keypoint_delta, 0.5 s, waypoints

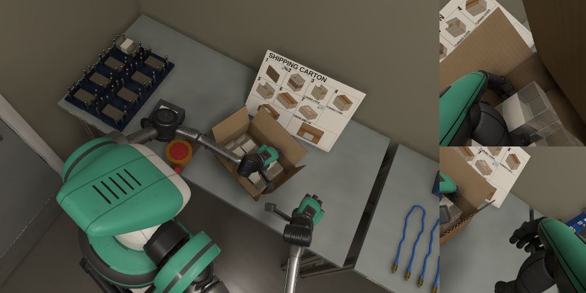R 348 1063 266, 9 99 11, 62 -14 77, 62, tips 15 8 125, 21 86 125, 4 86 126, -13 86 122, -27 88 109. L 296 1231 500, 16 98 13, -74 21 -63, 55, tips 15 -11 124, 24 -81 125, 6 -81 125, -10 -42 56, -22 -42 51. Base. Camera 2122, 7 91 42, 100 -8 0

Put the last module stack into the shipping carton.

R500500500497500497502499503t500500500i500500500m500500500r500500500l500499500 L500491500496501497503499503t500501500i500498500m500498500r500500500l500500500 B500500500
